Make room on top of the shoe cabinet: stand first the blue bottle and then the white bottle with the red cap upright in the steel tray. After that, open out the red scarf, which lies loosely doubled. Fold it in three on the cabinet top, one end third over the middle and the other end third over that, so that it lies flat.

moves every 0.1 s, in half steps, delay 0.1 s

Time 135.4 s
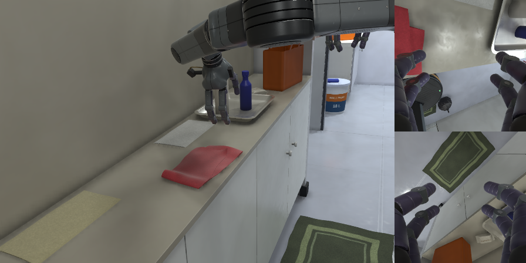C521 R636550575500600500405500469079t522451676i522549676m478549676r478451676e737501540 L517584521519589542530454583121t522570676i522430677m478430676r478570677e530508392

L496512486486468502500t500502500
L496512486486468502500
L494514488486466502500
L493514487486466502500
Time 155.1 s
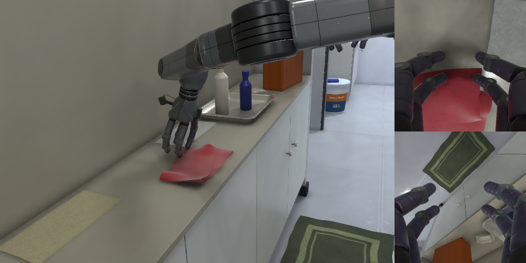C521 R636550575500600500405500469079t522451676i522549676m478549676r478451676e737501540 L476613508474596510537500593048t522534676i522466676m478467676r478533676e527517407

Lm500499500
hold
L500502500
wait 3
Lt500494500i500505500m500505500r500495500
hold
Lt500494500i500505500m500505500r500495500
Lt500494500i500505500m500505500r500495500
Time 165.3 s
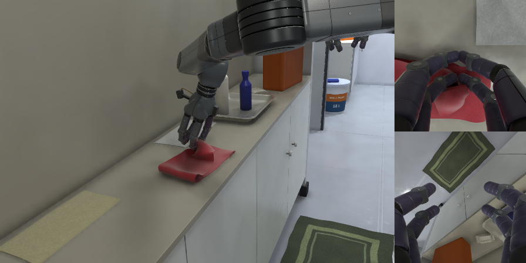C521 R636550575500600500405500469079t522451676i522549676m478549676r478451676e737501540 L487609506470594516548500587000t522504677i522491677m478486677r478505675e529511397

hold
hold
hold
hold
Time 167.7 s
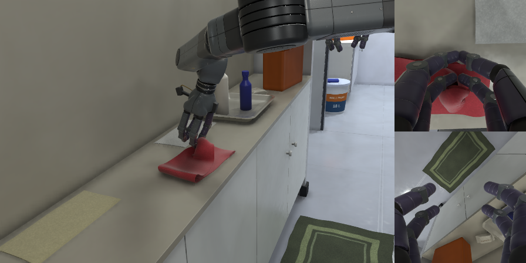C521 R636550575500600500405500469079t522451676i522549676m478549676r478451676e737501540 L487605505471594517550500586000t522504677i522491677m478486677r478505675e529510396

L504484498500502497500t500485492
L503492500t500495496i500512493m500513493r500492495
L503498502t500515499i500491498m500495498r500513500
L505502507t500525500i500477499m500483499r500527501
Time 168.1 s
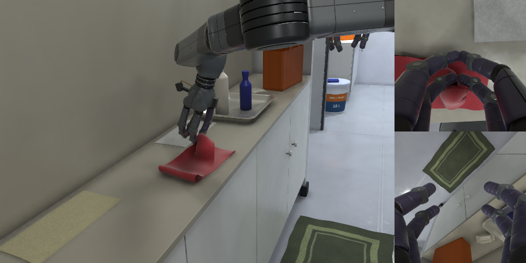C521 R636550575500600500405500469079t522451676i522549676m478549676r478451676e737501540 L488602505473595516552500586000t522506676i522491676m478486677r478505674e529509395

L505504507i500476501m500479500r500529502
L505504507t500516500m500485501r500519501
L505502507m500494500r500507500
L505502507
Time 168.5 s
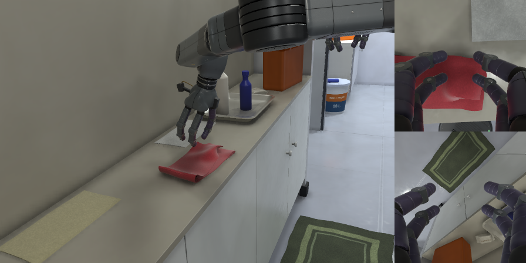C521 R636550575500600500405500469079t522451676i522549676m478549676r478451676e737501540 L489603506473595516551500586045t522532676i522468676m478467676r478533676e529510396

L503502505t500501500
L503502505i500499500
L503502505
L505502507
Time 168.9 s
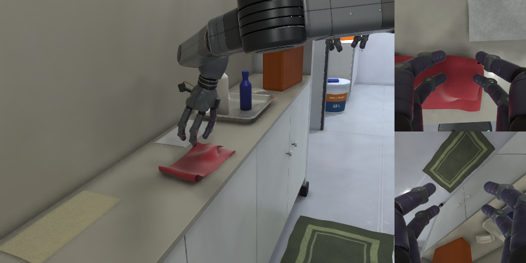C521 R636550575500600500405500469079t522451676i522549676m478549676r478451676e737501540 L490604507473595516552500586048t522534676i522467676m478466676r478534676e529511397

L506502505
L506502505
L505502507
L507496513
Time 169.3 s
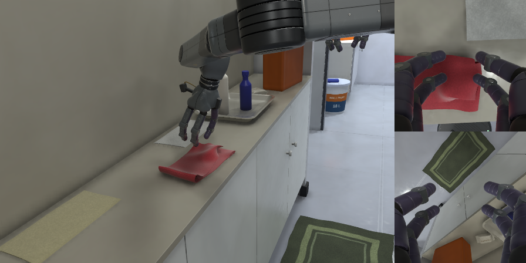C521 R636550575500600500405500469079t522451676i522549676m478549676r478451676e737501540 L491604508473595516552500586048t522534676i522466676m478466676r478534676e528511398

L511488519
L514478524498500499500
L517470526497500495500
L522458527495500491500
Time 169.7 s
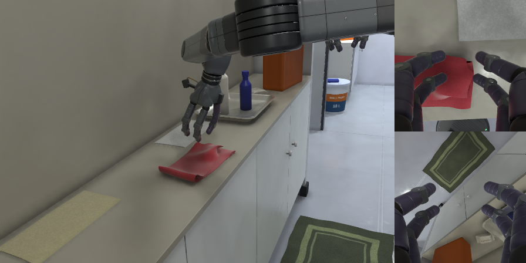C521 R636550575500600500405500469079t522451676i522549676m478549676r478451676e737501540 L493602512474595516551500586048t522534676i522466676m478466676r478534676e528513400

L523446523492500488500
L524444521491500485500
L521452519491500485500
L516464512493500489500
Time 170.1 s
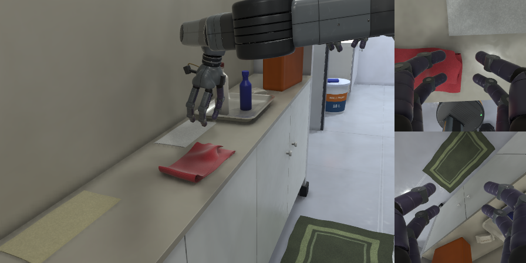C521 R636550575500600500405500469079t522451676i522549676m478549676r478451676e737501540 L499590518483598511552500586049t522534676i522466676m478466676r478533676e527515406

L511476509495500493500
L505488504
hold
L500500500
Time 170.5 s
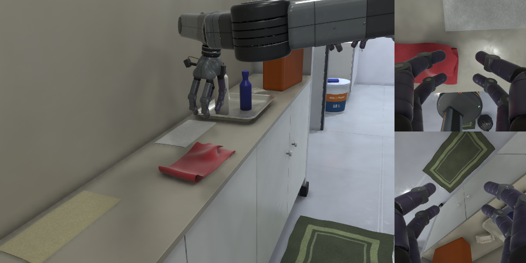C521 R636550575500600500405500469079t522451676i522549676m478549676r478451676e737501540 L501586519488599507552500586049t522534676i522466676m478466676r478533676e527516410

hold
Lt500504500i500496500m500496500r500504500
L500504500496502502500
L502508501492504507500
L503514502488504511500
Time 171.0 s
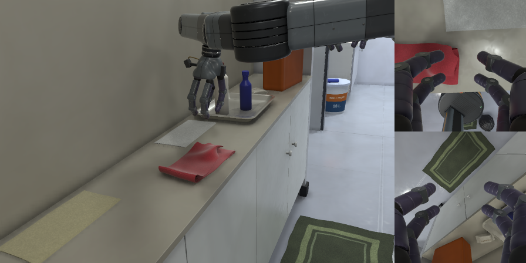C521 R636550575500600500405500469079t522451676i522549676m478549676r478451676e737501540 L501586519487599506552501585054t522537676i522464676m478464676r478536676e527516411

L502520501483506515500
L503526502479508517500
L502530504477510520500e501512547
L505532504474510523500
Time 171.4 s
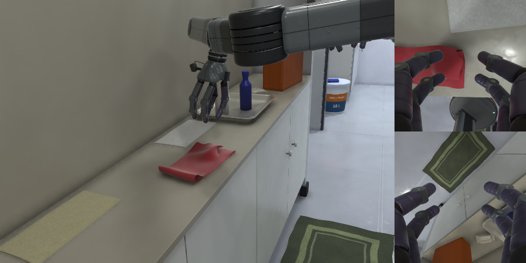C521 R636550575500600500405500469079t522451676i522549676m478549676r478451676e737501540 L501591519476597494556519581056t522538676i522463676m478463676r478537676e527519417

L505532504474510523500
L503530502475510521500
L502526501478508518500
L501530498484506513500
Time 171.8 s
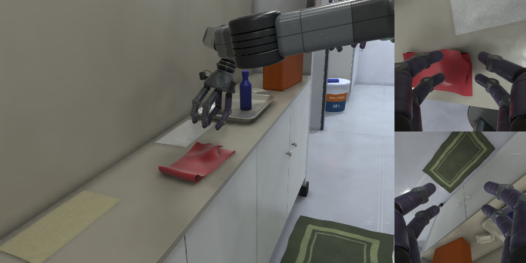C521 R636550575500600500405500469079t522451676i522549676m478549676r478451676e737501540 L501598520459589479556543571056t522538676i522463676m478463676r478537676e528522428

L501536496491504508500
L498538493
L496538492
L493526487
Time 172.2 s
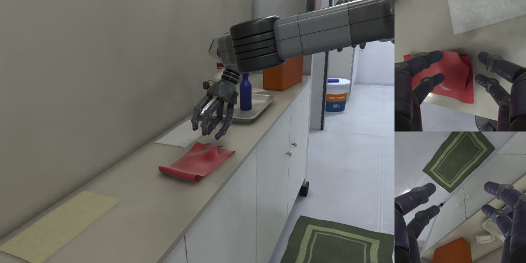C521 R636550575500600500405500469079t522451676i522549676m478549676r478451676e737501540 L500605519455585474556550567056t522538676i522463676m478463676r478537676e529525432

L492512481
L491502480
L492500478
L491492480
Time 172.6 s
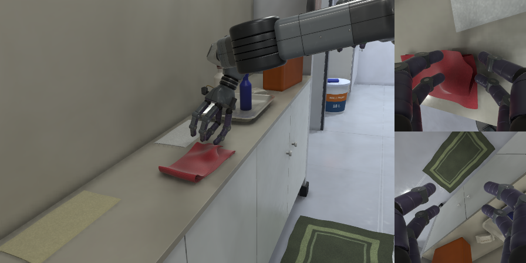C521 R636550575500600500405500469079t522451676i522549676m478549676r478451676e737501540 L499608515454585474556550567056t522538676i522463676m478463676r478537676e529525429

L492486484
L494482485
L497482485
L501482486
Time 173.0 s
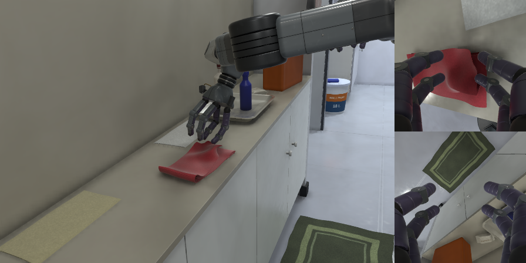C521 R636550575500600500405500469079t522451676i522549676m478549676r478451676e737501540 L497605511454585475556550567056t522538676i522463676m478463676r478537676e528523425

L502484484
L511490483
L521496481
L523500480
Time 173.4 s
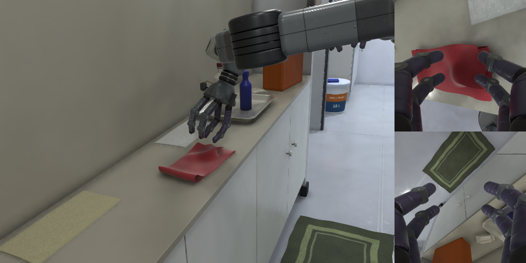C521 R636550575500600500405500469079t522451676i522549676m478549676r478451676e737501540 L499603507455585475556549567056t522538676i522463676m478463676r478537676e527522421

L525500481
L528502487
L531504494
L533506500
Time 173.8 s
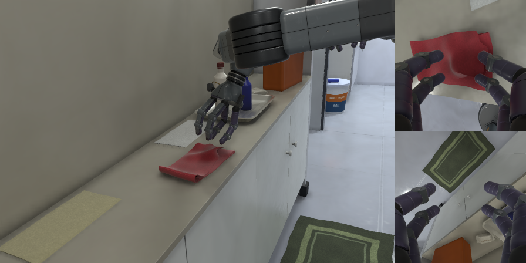C521 R636550575500600500405500469079t522451676i522549676m478549676r478451676e737501540 L504603504454585475556549567056t522538676i522463676m478463676r478537676e527521418

L535504507
L533496516
L530488524t500496500i500505500m500504500r500496500
L525478530t500495500m500505500r500495500
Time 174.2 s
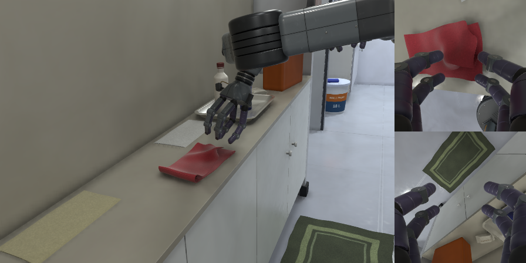C521 R636550575500600500405500469079t522451676i522549676m478549676r478451676e737501540 L511603506454585475556550567056t522538676i522463676m478463676r478537676e527522420

L519472533502498497500t500495500i500505500m500505500r500495500
L511468532507494491500i500504499m500504499r500496499
L502466527512490484500t500493499i500511498m500510498r500490498
L494462526516488480500t500499500i500501500m500501500r500499500
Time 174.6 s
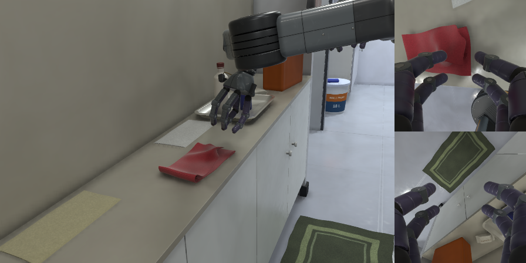C521 R636550575500600500405500469079t522451676i522549676m478549676r478451676e737501540 L515597513459588477556544570044t522532676i522469676m478469675r478531675e528522425

L492458527519486476500i500497501m500498501r500502501
L493460525517488478500i500495501
L494468521514490483500
L498478516510492487500
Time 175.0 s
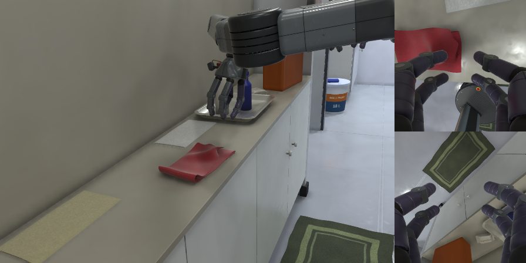C521 R636550575500600500405500469079t522451676i522549676m478549676r478451676e737501540 L514589519476596485554526580043t522531676i522469676m478469676r478531676e527520423

L498484509506494492500
L499492504
L499498502501500498500
hold
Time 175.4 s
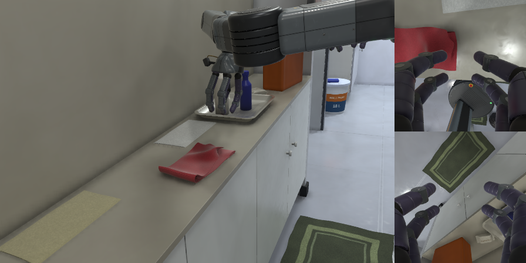C521 R636550575500600500405500469079t522451676i522549676m478549676r478451676e737501540 L514586521481598488553520583043t522531676i522469676m478469676r478531676e527520423

hold
L499502494502500497500t500504500i500496500m500496500r500504500
L496504489508500493500t500507500i500494500m500493500r500507500
L491506483514500488500
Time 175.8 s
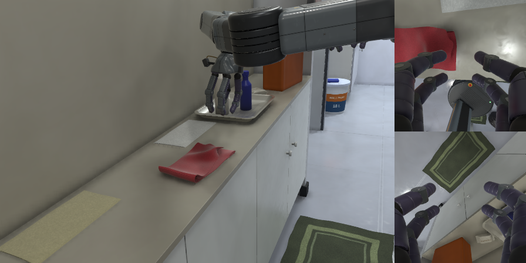C521 R636550575500600500405500469079t522451676i522549676m478549676r478451676e737501540 L514586521483598490553518583048t522533676i522467676m478467676r478533676e527520422

L487510474518502484500i500497500m500497500r500503500
L484512469523502480500
L482514468527500478500
L480514464529500477500
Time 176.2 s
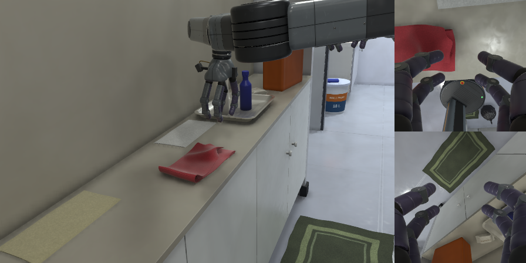C521 R636550575500600500405500469079t522451676i522549676m478549676r478451676e737501540 L512589516493600502555502583056t522538676i522463676m478463676r478537676e527516410

L480514464530502475500
L480514464530502475500
L480516464530500475500
L482518468529500477500
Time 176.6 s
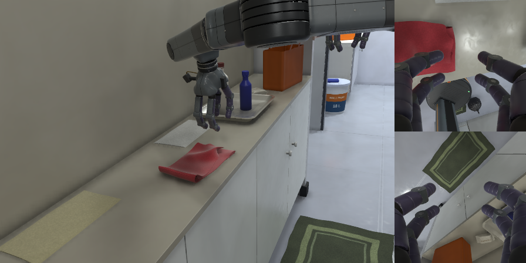C521 R636550575500600500405500469079t522451676i522549676m478549676r478451676e737501540 L508592510511597523554475580056t522538676i522463676m478463676r478537676e529508394

L484518475526500480500
L488520480520500485500
L491522485513500490500
L496530492508500493500
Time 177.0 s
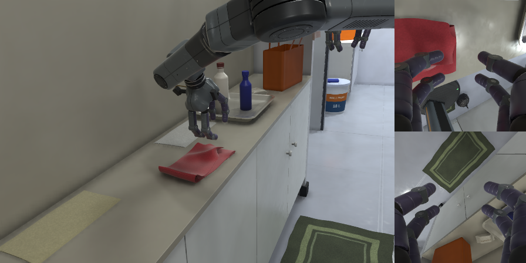C521 R636550575500600500405500469079t522451676i522549676m478549676r478451676e737501540 L505596504525588540548452573056t522538676i522463676m478463676r478537676e532504387

L499536494
L503540500500500500500
L503538502
L505534504
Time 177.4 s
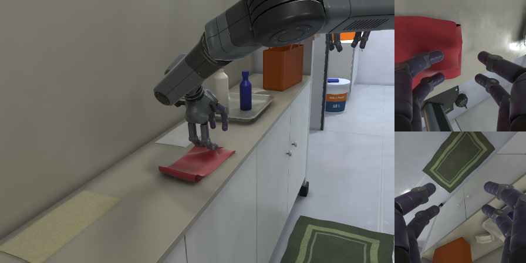C521 R636550575500600500405500469079t522451676i522549676m478549676r478451676e737501540 L505604504527586542547450572056t522538676i522463676m478463676r478537676e531505388

L508528506
L511516512
L513504516
L512498517
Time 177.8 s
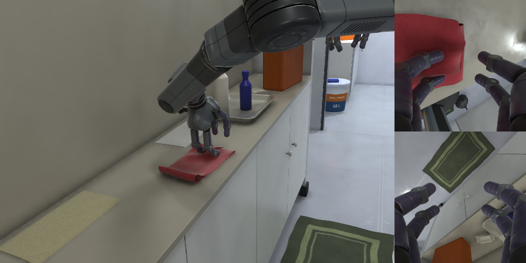C521 R636550575500600500405500469079t522451676i522549676m478549676r478451676e737501540 L507609505527587542547450572056t522538676i522463676m478463676r478537676e531507390

L512498517
hold
L503500502
hold
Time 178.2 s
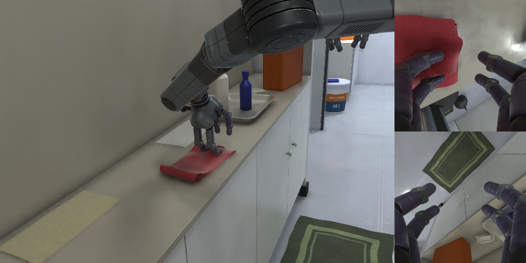C521 R636550575500600500405500469079t522451676i522549676m478549676r478451676e737501540 L509609508527587542547450572056t522538676i522463676m478463676r478537676e530508391

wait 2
L500486500
L499472502
L499458504
L499454507499500502500
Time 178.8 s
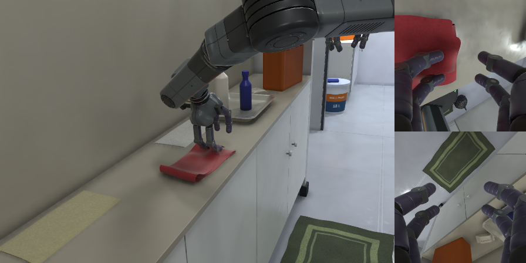C521 R636550575500600500405500469079t522451676i522549676m478549676r478451676e737501540 L509606508527587542548450572056t522538676i522463676m478463676r478537676e530507391

L498468509491502508500
L498486512485504516500
L498496516481504521500
L496498518477502523500
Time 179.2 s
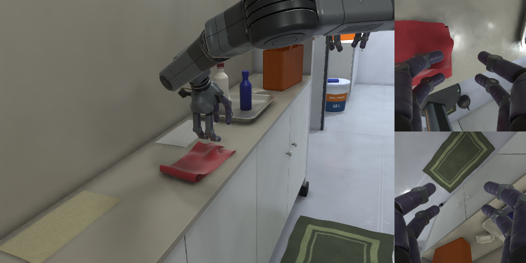C521 R636550575500600500405500469079t522451676i522549676m478549676r478451676e737501540 L508599510522590537552457574056t522538676i522463676m478463676r478537676e530507391

L497502520474502526500
L495504522473504527500
L494504523476504527500
L494504523476504527500
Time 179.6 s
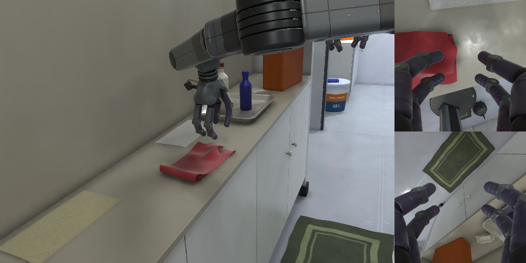C521 R636550575500600500405500469079t522451676i522549676m478549676r478451676e737501540 L507600513505598520559481578056t522538676i522463676m478463676r478537676e528513400

L494506523473504527500e493524563
L494506523473504527500
L496504525475504529500
L498508522476504527500
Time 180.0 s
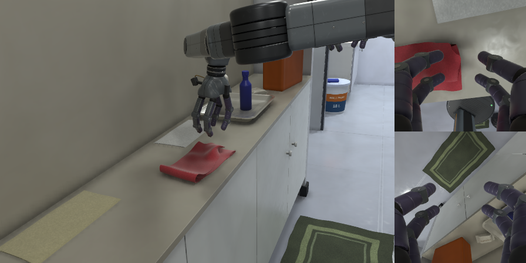C521 R636550575500600500405500469079t522451676i522549676m478549676r478451676e737501540 L504601518486599502562507578056t522538676i522463676m478463676r478537676e527518413

L497506523476504527500
L495506519474504526500
L498506519480502522500
L499506514484502518500
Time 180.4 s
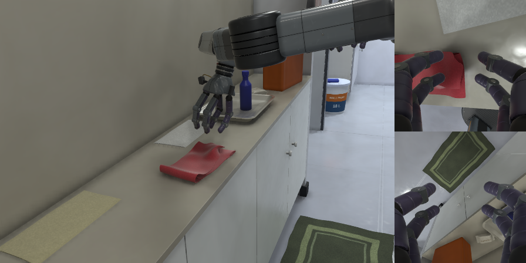C521 R636550575500600500405500469079t522451676i522549676m478549676r478451676e737501540 L502602522467593485561533572056t522538676i522463676m478463676r478537676e528523427

L500504510487502513500
L499502507493502509500
L500502503496502505500
hold
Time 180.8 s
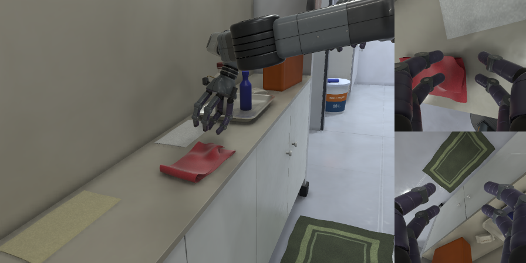C521 R636550575500600500405500469079t522451676i522549676m478549676r478451676e737501540 L502603524457588477557545568056t522538676i522463676m478463676r478537676e529525435

hold
hold
L497512495
L490524490
L487530484
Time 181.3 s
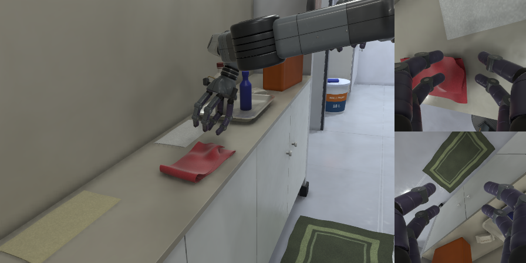C521 R636550575500600500405500469079t522451676i522549676m478549676r478451676e737501540 L501604524457587477557546568056t522538676i522463676m478463676r478537676e529525435

L487528484
L488520483
L489508481
L492502481
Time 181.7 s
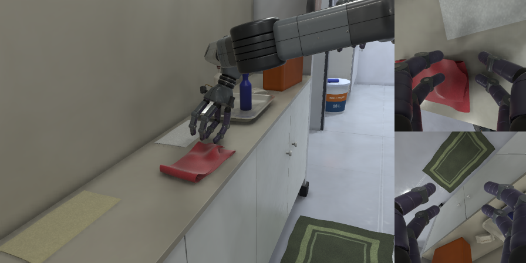C521 R636550575500600500405500469079t522451676i522549676m478549676r478451676e737501540 L498610521457587477557546568056t522538676i522463676m478463676r478537676e529526433

L491500480
L491498483
L492496484
L493494487
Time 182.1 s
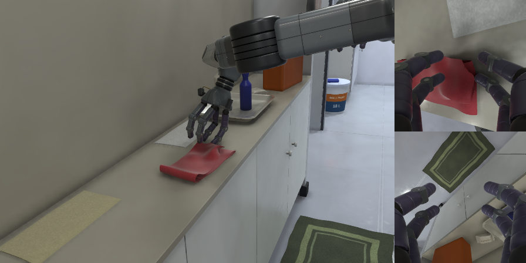C521 R636550575500600500405500469079t522451676i522549676m478549676r478451676e737501540 L496610517457587477557546568056t522538676i522463676m478463676r478537676e528525429

L494492488
L497488488
L497486488
L497484488
